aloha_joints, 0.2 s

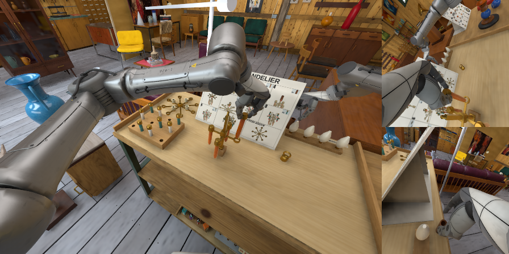R joints 75 71 -80 59 134 -57 -33, 728 -486 897, -13 23 -96, 87 50 0, 23, tips 14 23 134, 17 78 136, 6 47 80, -11 43 71. L joints 86 26 -57 115 71 -76 28, 522 -161 1043, 13 4 -99, -25 97 0, 8, tips 16 -33 134, 17 -66 135, 7 -48 68, -11 -47 60. Torso joints 630. Base. Camera 140 1 1335, 74 3 -68, 4 -100 0
[1.501, 0.454, -0.992, 2.003, 1.238, -1.320, 0.481, 0.07, 0.016, -0.033, 0.134, 0.017, -0.066, 0.135, 0.007, -0.048, 0.068, -0.011, -0.047, 0.060, 1.315, 1.239, -1.393, 1.033, 2.332, -1.002, -0.583, 0.22, 0.014, 0.023, 0.134, 0.017, 0.078, 0.136, 0.006, 0.047, 0.080, -0.011, 0.043, 0.071, 0.630, 0.000, 0.000, 0.000]

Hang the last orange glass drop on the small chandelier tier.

[1.500, 0.453, -0.993, 2.003, 1.236, -1.319, 0.480, 0.00, 0.017, -0.047, 0.130, 0.019, -0.053, 0.131, 0.007, -0.048, 0.068, -0.011, -0.047, 0.060, 1.315, 1.239, -1.393, 1.033, 2.332, -1.002, -0.583, 0.22, 0.014, 0.023, 0.134, 0.016, 0.078, 0.136, 0.006, 0.047, 0.080, -0.011, 0.043, 0.071, 0.630, 0.000, 0.000, 0.000]
